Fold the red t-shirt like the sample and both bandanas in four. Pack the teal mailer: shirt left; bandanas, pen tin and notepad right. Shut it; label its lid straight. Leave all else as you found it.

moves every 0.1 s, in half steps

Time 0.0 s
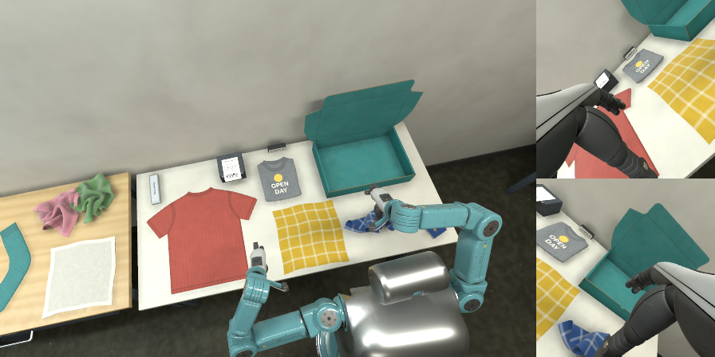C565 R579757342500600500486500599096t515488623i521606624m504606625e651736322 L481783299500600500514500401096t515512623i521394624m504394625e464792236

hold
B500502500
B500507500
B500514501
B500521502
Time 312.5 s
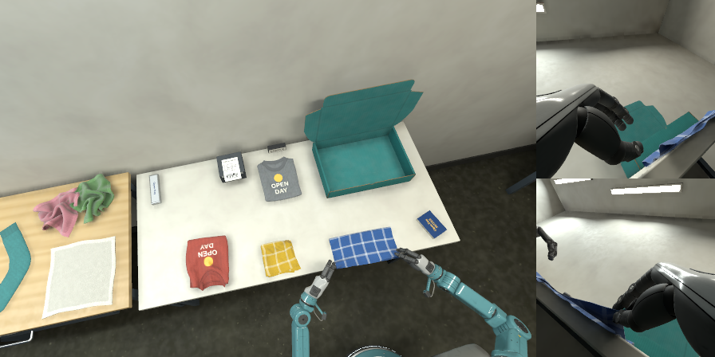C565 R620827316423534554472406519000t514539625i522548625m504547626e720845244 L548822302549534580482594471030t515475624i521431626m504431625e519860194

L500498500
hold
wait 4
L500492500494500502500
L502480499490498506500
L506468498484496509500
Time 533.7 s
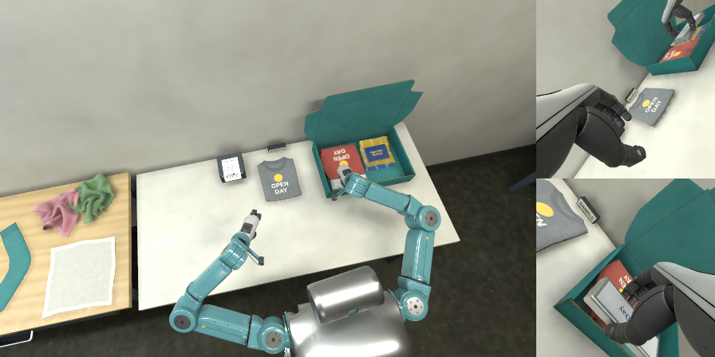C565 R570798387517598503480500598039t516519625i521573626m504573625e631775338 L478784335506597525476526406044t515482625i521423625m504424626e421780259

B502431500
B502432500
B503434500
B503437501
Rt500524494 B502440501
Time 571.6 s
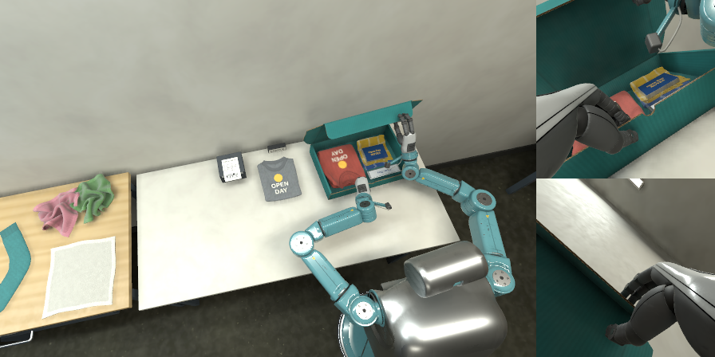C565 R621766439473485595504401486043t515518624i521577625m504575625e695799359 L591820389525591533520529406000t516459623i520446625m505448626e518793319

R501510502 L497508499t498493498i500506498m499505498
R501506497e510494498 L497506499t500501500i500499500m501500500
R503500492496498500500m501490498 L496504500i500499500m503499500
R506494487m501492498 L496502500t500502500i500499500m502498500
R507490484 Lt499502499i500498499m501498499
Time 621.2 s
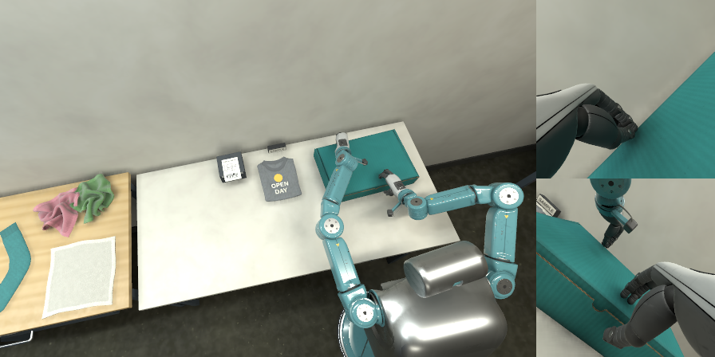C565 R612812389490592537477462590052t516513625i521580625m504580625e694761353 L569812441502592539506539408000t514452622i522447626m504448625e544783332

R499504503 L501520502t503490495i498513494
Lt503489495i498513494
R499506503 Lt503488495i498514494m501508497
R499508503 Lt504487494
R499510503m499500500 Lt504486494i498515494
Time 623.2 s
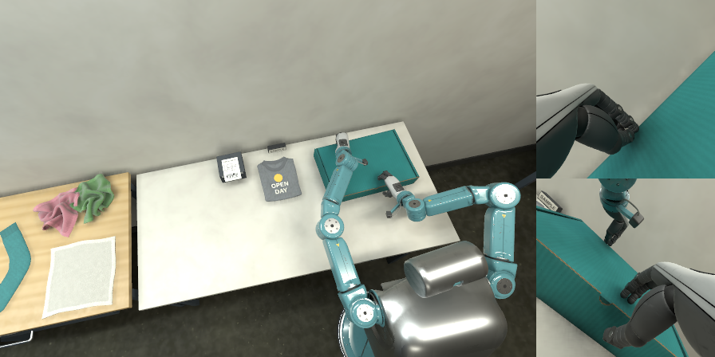C565 R612816388490592537478462590052t516513625i521580625m504581625e693763354 L570812441502592539506539408000t513455621i523448626m503448626e544783332

R499494503 L500504500t500504501i501499500m500501500
R500480500e505482491 L500486496t500511502i502492502m500493501
R500464500498498501500e508478488 L499468487500498500500t500520502i501482502m499484502
R504456499500494500500m500500499e516478487 L497452477504496500500t500521501i500480501m500484500
R509460505500492500500 L485458467505496502500t501515501m501487499
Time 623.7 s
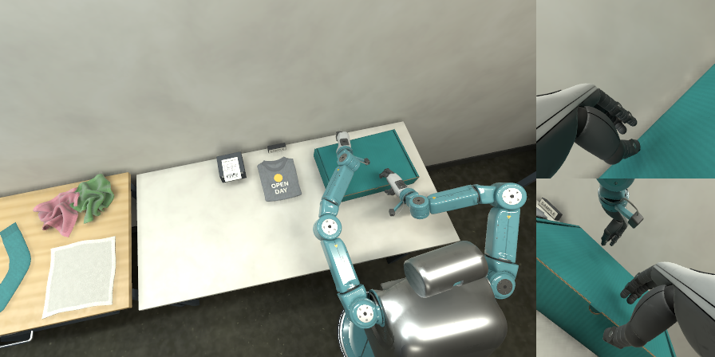C565 R612809388489593536475462589052t516513625i521580625m505580626e695759352 L569805438501592540508540409026t513474623i524434629m502433627e541779330

R511464511500490500500m499500499 L473460459508494503500i498494497m501493498
R514468514500488500500 L458466448508494503500i498496498
R518472517500488500500 L447470444510494503500t501500500
R518474519499488498500 L440474442510494503500m501500500
R519476520497488499500 L435478440508494503500t501499500e430488444
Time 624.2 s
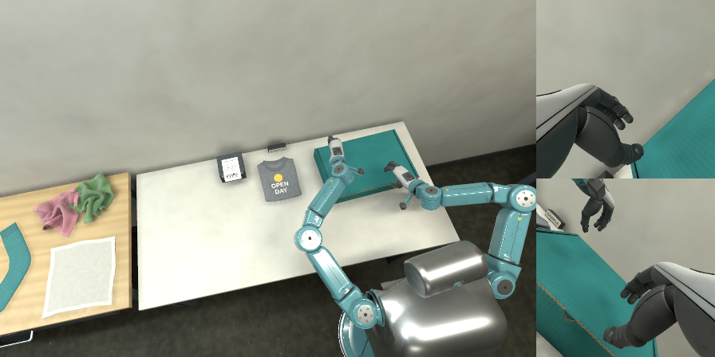C565 R616801392486593534465463586052t516513625i521580625m504580625e704758349 L556796424496588548511548413035t514478624i522428626m504428625e523775320

R521480520500488500500 L433484441508494503500i499500499
R520484518500488500500 L433490445508494503500
R518488519500490500500 L436498453508494503500t501500501
R518488517500490500500 L437500456508494503500
R517490515500490500500 L438502458510494503500e457512446
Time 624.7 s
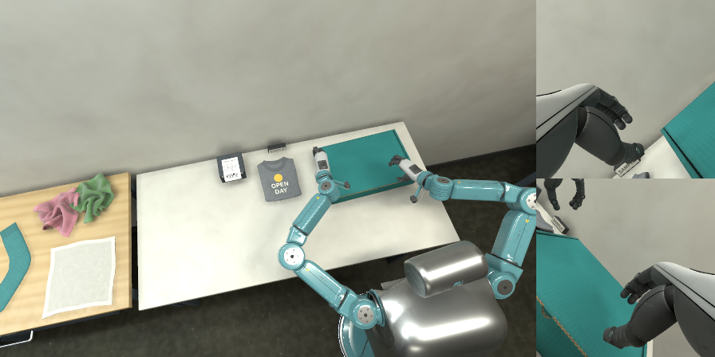C565 R621797397483593533457463582052t516513625i521580625m504580625e712759347 L538794410490583555514556418035t515478625i521428625m504429625e507777304

R517490515500490500500e522502491 L435504462510494503500e461512447
R515492516500490500500e520500490 L433504462510494503500e465516445
R516492513501490502500 L433504462510494503500
R516494513498492501500 L431506463510494503500
R517496515498492501500 L429508464510494503500
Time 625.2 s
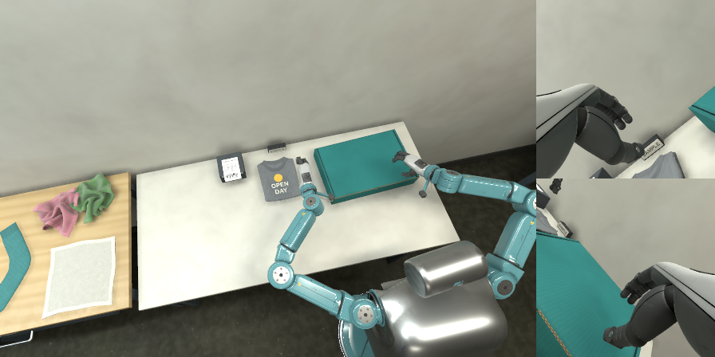C565 R625794401480593531450463578052t516513625i521580625m504580625e717761345 L520795400485577562517564425035t515478625i521428625m504429625e498781289

R514494514500490500500 L429506464510494503500
R516494513500490500500 L428506466510494503500
R517496515500490500500 L427506469510494503500
R516496513500490500500 L426510472510494503500
R516496513500490500500 L427508473510494503500
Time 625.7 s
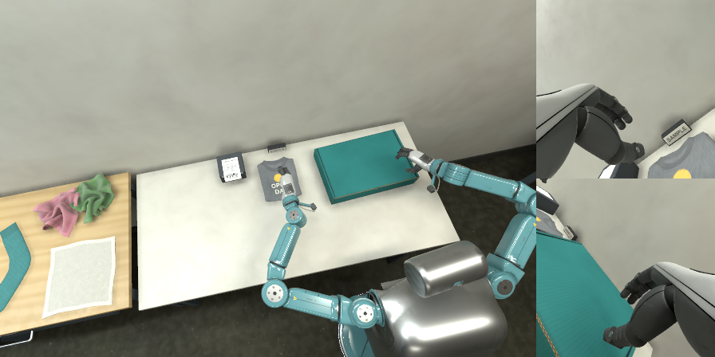C565 R629793404477593529443463573052t516513625i521580625m504580625e721763344 L501797392479571568519571432035t515478625i521428625m504429625e492787275

R516496513500490500500 L428508475512492502500
R514496514500492500500 L428510477512492502500
R514494514500492500500 L427512480510494503500
R514494514500490500500 L426512482510496503500
R516496513500490500500 L425514485510496503500
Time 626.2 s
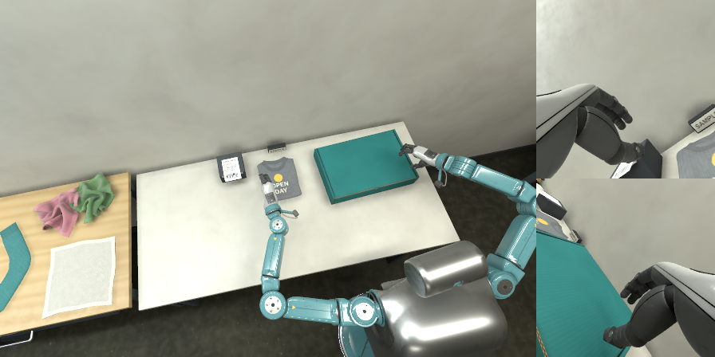C565 R633792408475593526436463568052t516513625i521580625m504580625e724765343 L481799387474563573521577440035t515478625i521428625m504429625e491791265

R516496513500492500500 L421520486508496503500
R513494512500492500500 L419526487508496503500
R512494513500492500500 L419532487508496503500e500506494
R513498512500490500500 L424534488508496503500
R513498512500490500500 L432534491510496503500
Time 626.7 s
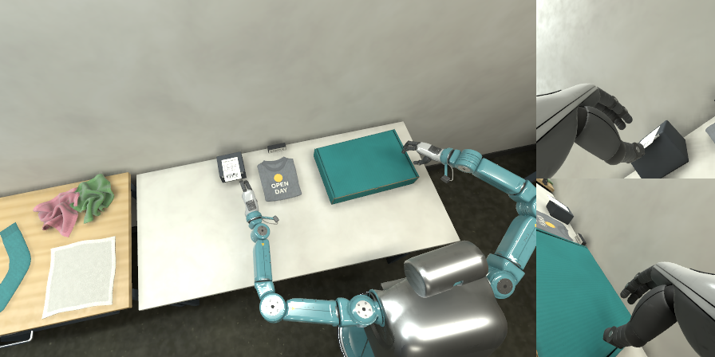C565 R637791411472593524431463562052t516513625i521580625m504580625e725768344 L460806383470557576521582447035t515478625i521428625m504429625e491793263

R516496513500492500500e504504500 L442540495508496503500
R517500515500490500500 L455538505508498503500
R517500515500488500500 L468536517
R514502514500488500500 L481530527
R510500509500492500500 L489522530
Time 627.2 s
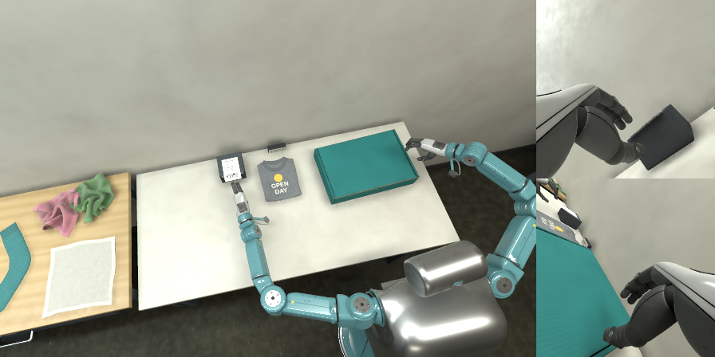C565 R641790414470593522425463555052t516513625i521580625m504580625e726771344 L450815387468553578520585451035t515478625i521428625m504429625e492800269

R506500504500496500500 L495512519
hold
hold
L500500500
R501502502
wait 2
L498498501
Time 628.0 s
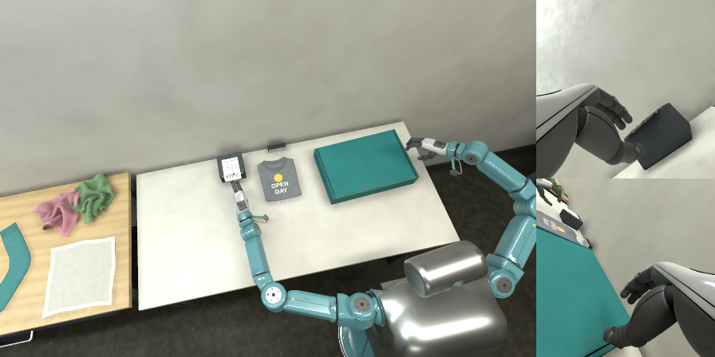C565 R641790414470593521425463554052t516513625i521580625m504580625e726771345 L450816389468553578520585451035t515478625i521428625m504429625e492802272

hold
hold
hold
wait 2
Le502514499
Le504522499
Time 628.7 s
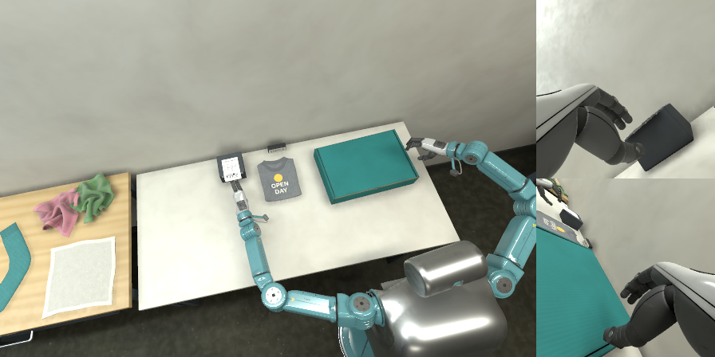C565 R641790414470593521425463554052t516513625i521580625m504580625e726771345 L450816389468553578520585451035t515478625i521428625m504429625e493803272

L500502500e504524499
Le504522499
Le504522500
Le504520500
Le504520500
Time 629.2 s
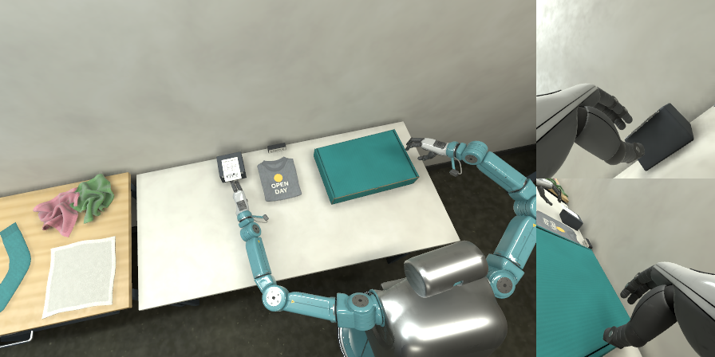C565 R641790414470593521425463554052t516513625i521580625m504580625e726771345 L450816389468553578520585451035t515478625i521428625m504429625e494808272

L501502502
L498500505
L497498508
L496500512
L496500512
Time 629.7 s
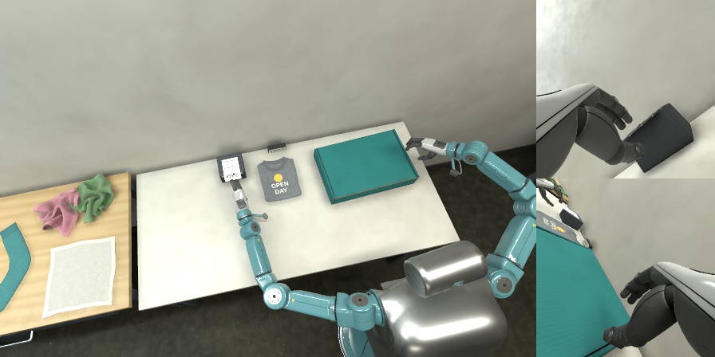C565 R641790414470593521425463555052t516513625i521580625m504580625e726771345 L449816391468553578520585451035t515478625i521428625m504429625e495811274

L496498510
L496498510
L496498510
L496500510
L494496511
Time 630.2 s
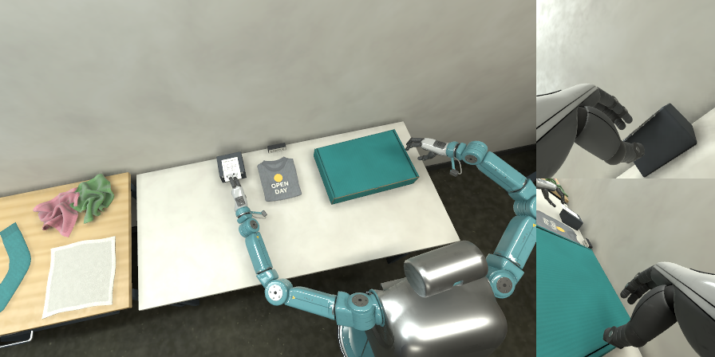C565 R641790414470593521425463555052t516513625i521580625m504580625e726771345 L448815394468553578520585451035t515478625i521428625m504429625e496813278

L496500510
L496498510
L496500510
L496498510
L496500512
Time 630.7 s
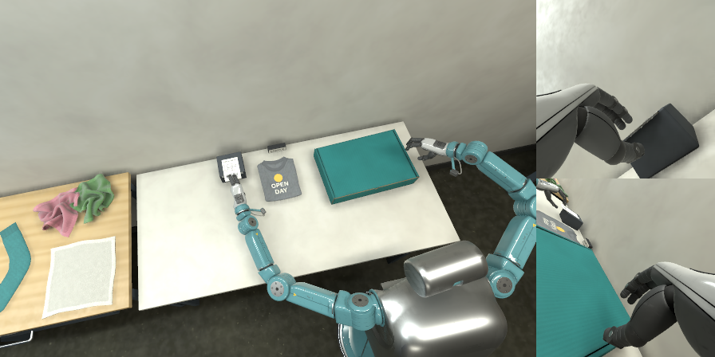C565 R641790414470593521425463555052t516513625i521580625m504580625e726771345 L447815397468553578520585451035t515478625i521428625m504429625e499816283

L496498510
L496500510
L496498510
L496500510
L496498510
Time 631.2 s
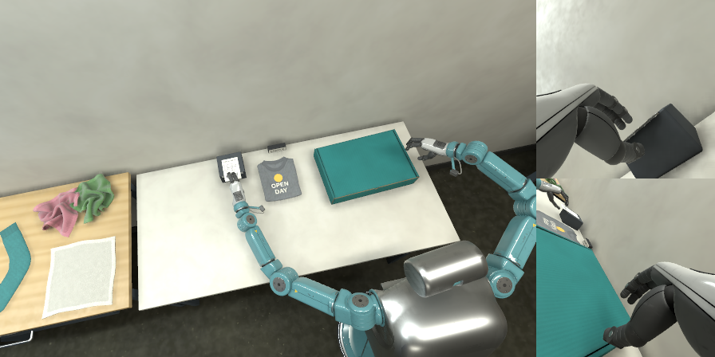C565 R641790414470593521425463555052t516513625i521580625m504580625e726771345 L445815399468553578520585451035t515478625i521428625m504429625e501818288

L496500510
L497500510
hold
hold
hold
Lt500494500i500504501m500505500
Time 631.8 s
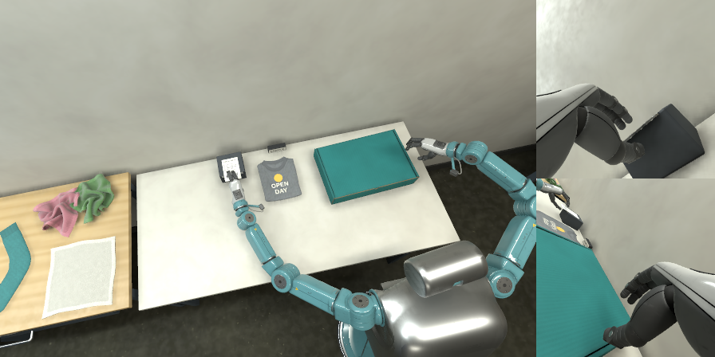C565 R641790414470593521425463554052t516513625i521580625m504580625e726771345 L445815401468553578520585451034t515478625i521428625m504429625e503818292

hold
Lt500494500i500504500m500505500
Lt500494500i500507500m500505500
Lt500495500i500507500m500505500
Lt500495500m500505500
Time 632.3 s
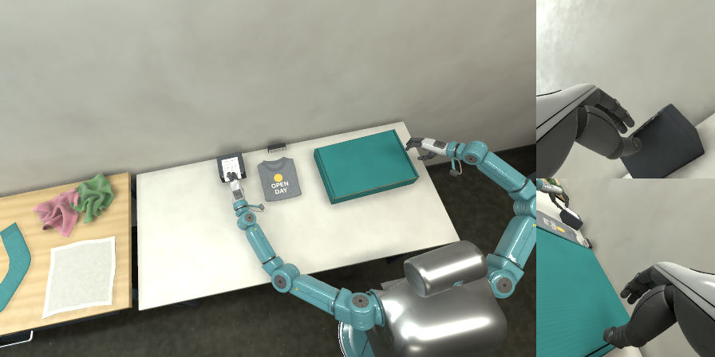C565 R641790414470593521425463555052t516513625i521580625m504580625e726771345 L445815401468553578520585451017t515469625i521437626m504437625e503818292

Lt500495500i500507500m500505500
Lt500495500i500507500m500505500
Lt500495500i500507500m500505500
Lt500494500i500507500m500505500
Lt500494500i500506499m500505500
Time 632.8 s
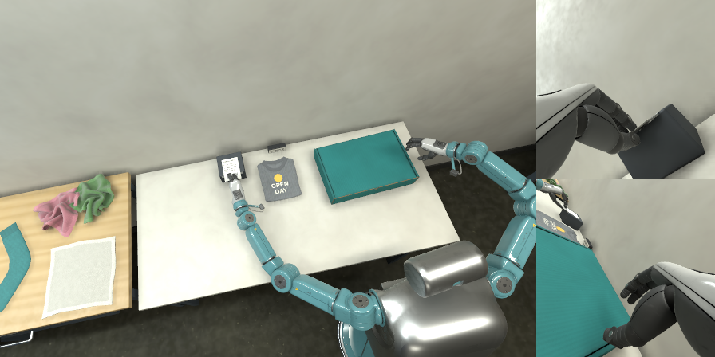C565 R641790414470593521425463554052t516513625i521580625m504580625e726771345 L445814401468553579520585451003t516463625i521445627m504444626e503818292

Lt500494500i500502499m500505500
Lt500495498i500506498m500501499
L499504503t500490496i500509497m500502498
Lt501486494i499513496m500504497
Lt501486495
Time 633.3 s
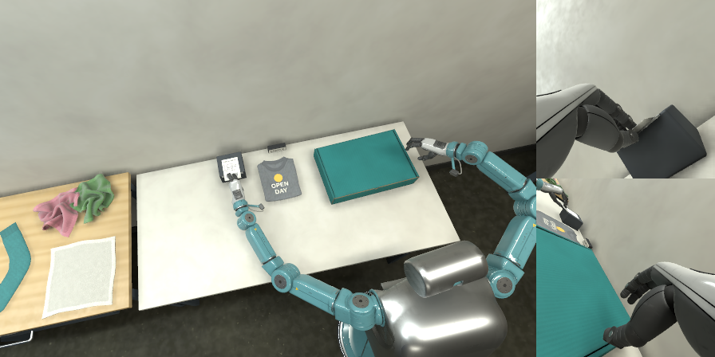C565 R641790414470593521425463555052t516513625i521580625m504580625e726771345 L445814401468553579520585451000t516459624i521447627m504445625e503818292

Li498513495m500505498
Li499512495
hold
hold
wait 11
L501502502
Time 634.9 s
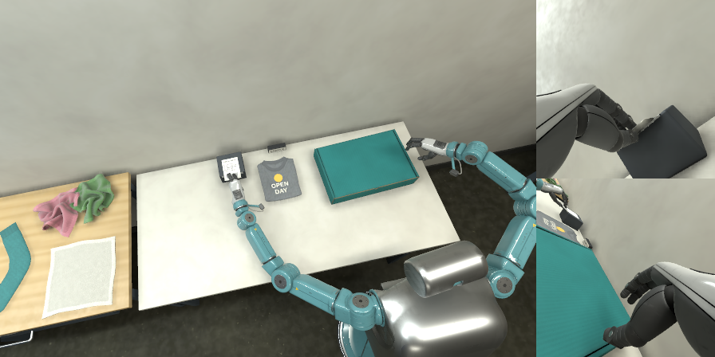C565 R641790414470593521425463554052t516513625i521580625m504580625e726771345 L445814401468552579520585452000t515459624i522447626m504446625e503818292

L499498503
L499494503
L499492503
L499490503
L499490503
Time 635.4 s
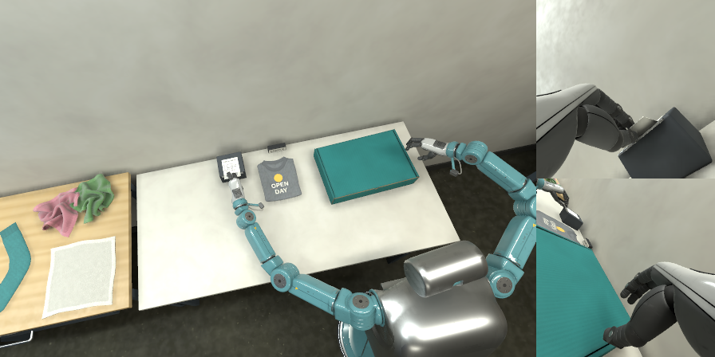C565 R641790414470593521425463555052t516513625i521580625m504580625e726771345 L445812401468553578520585451000t515458624i522448626m504446625e502816292

L499488503
L499488503
L499488503
L499488503
L499488503
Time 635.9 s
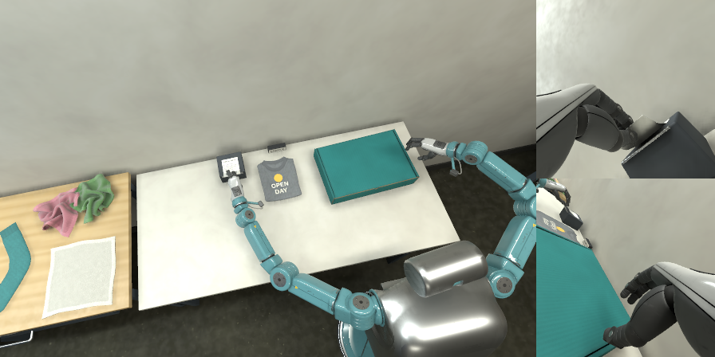C565 R641790414470593521425463554052t516513625i521580625m504580625e726771345 L445809402468553578520585451000t515458624i522449626m504446625e502813293

L500490504
L500490504
L500492504
L501496502t502489496i498511496m501505497
hold
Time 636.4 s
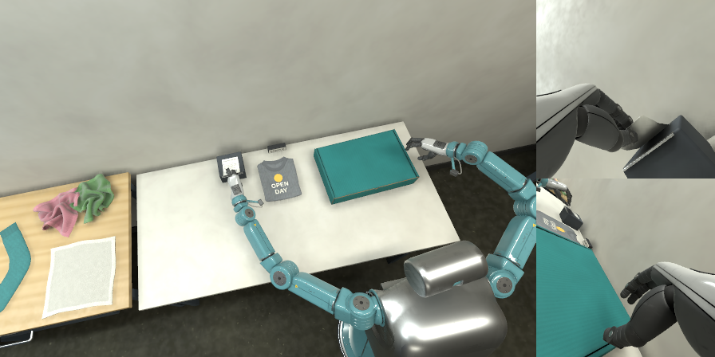C565 R641790414470593521425463555052t516513625i521580625m504580625e726771345 L445807403468553578520585451000t515458624i521449626m504446625e502812294

hold
hold
L500498500
L499496503
L500492504
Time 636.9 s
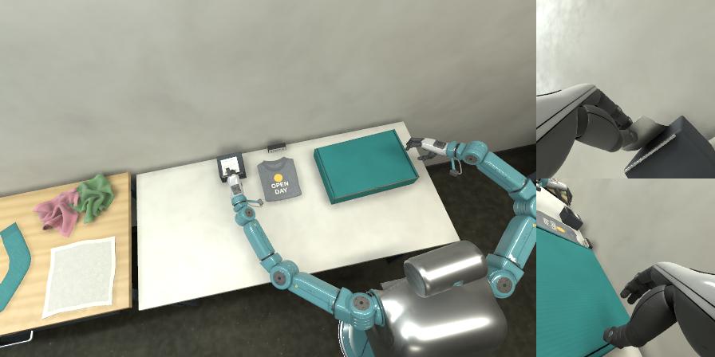C565 R641790414470593521425463554052t516513625i521580625m504580625e726771345 L444806403468553579520585451000t515459624i520449626m505447624e501811294

L500490504
L497490503
L498490505
L500488504
L501490504
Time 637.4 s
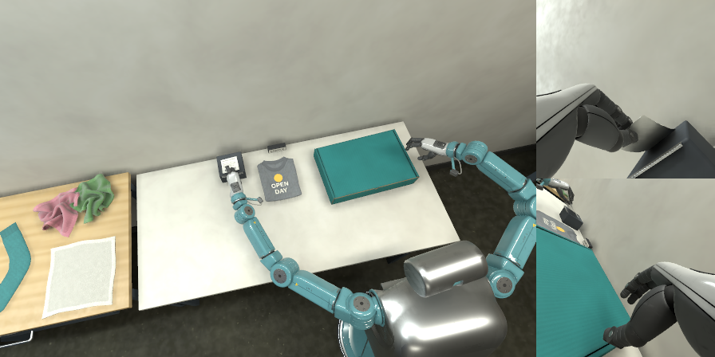C565 R641790414470593521425463555052t516513625i521580625m504580625e726771345 L444803405468553578520585451000t515459624i520449626m505447624e502809296

L499488503
L499488503t503489496m500503499
L499490503
L499490503
L501488502
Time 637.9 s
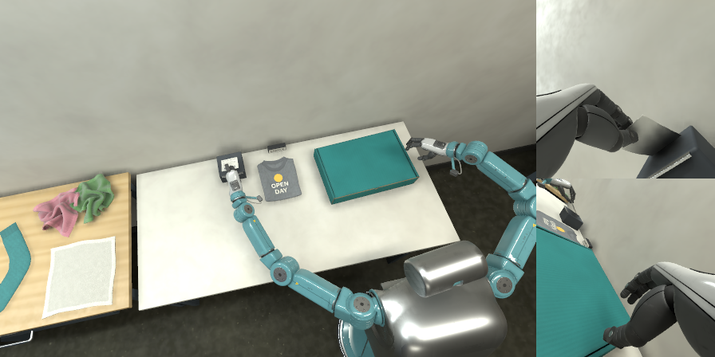C565 R641790414470593521425463555052t516513625i521580625m504580625e726771345 L444800405468553578520585451000t515459624i520449626m505446625e502807297

L501488502
L498488501
L499488503
L501488502
L501488502
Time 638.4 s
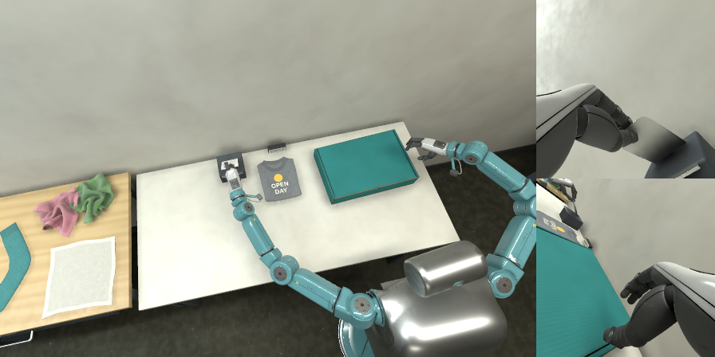C565 R641790414470593521425463555052t516513625i521580625m504580625e726771345 L444797406468553578520585451000t515459624i520449626m505446625e502805297

L500488500
L500490500
L500488500
L500488500
L500488500
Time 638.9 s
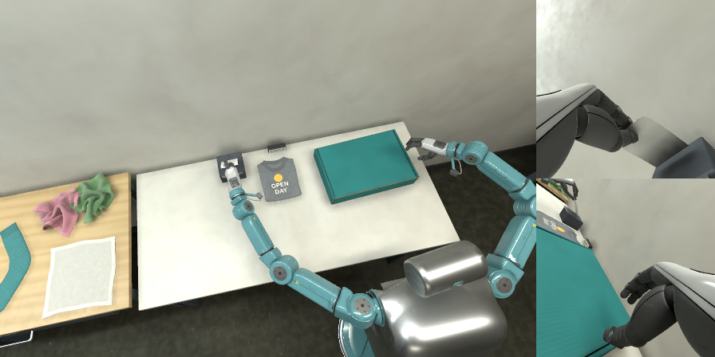C565 R641790414470593521425463555052t516513625i521580625m504580625e726771345 L444794406468553578520585451000t515459624i520449626m505446625e501803297

L500488500
L499488498
L499488498
L501488497e495486493
L502490499e494486491
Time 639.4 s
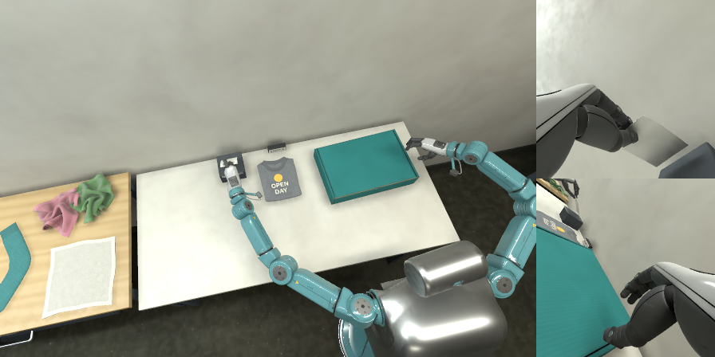C565 R641790414470593521425463555052t516513625i521580625m504580625e726771345 L444791405468553578520585451000t516459624i520449626m505446625e501800297

L501488497m500504498e495490493
L501490497
L500488496
L500488496
L500490496
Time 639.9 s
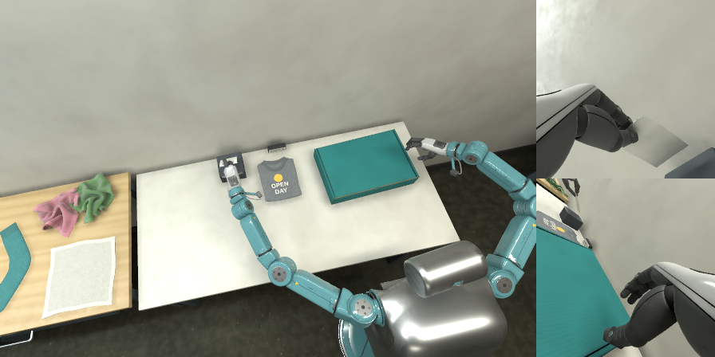C565 R641790414470593521425463554052t516513625i521580625m504580625e726771345 L444788405468553578520585451000t515459624i520449626m505447625e500798295

L502490495
hold
hold
L500500500
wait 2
Rt500505500i500495500m500495500 L502502495505500502500
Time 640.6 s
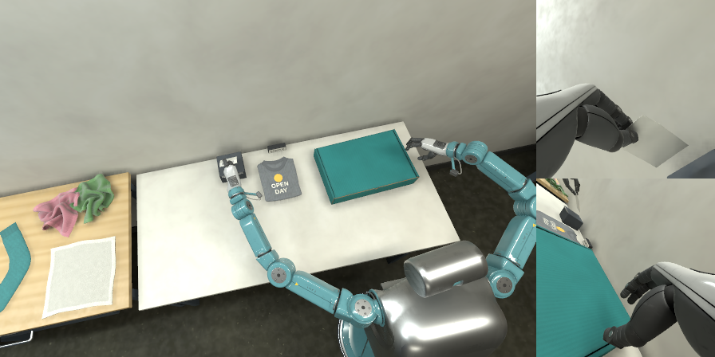C565 R641790414470593521425463555052t516513625i521580625m504580625e726771345 L444787404468553578520585451000t515459624i520449626m505447625e499797294

L504506488510502504500
R498500501500498500500t500505500i500495500 L510508481515504505500
R496502501t500505500i500495500m500495500 L519508477520506507500
R496502501t499504500i500495500 L529508475523506508500
R495502504501498502500t499505500i500495500m500496500 L533510476523506508500
